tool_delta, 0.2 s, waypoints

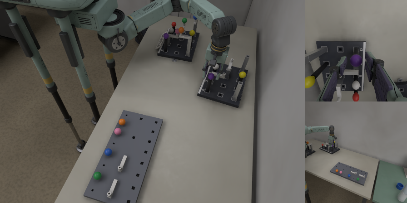R 257 740 752, 0 100 0, -92 0 40, 44. Base. Camera 876, -1 78 63, 100 1 0

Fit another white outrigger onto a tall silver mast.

R510504477500500500500 B500500500
